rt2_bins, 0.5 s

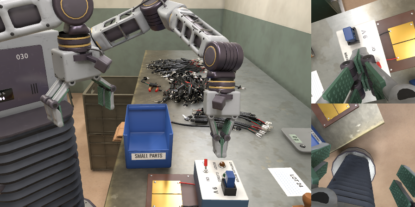R 507 21 266, 0 0 -100, 0 -100 0, 112. L 702 283 151, 21 -21 -96, -71 -71 0, 0. Camera 1010 -239 521, -66 64 -39, 69 72 0

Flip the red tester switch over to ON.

0 128 128 128 128 128 128 0 91 142 124 142 142 129 255
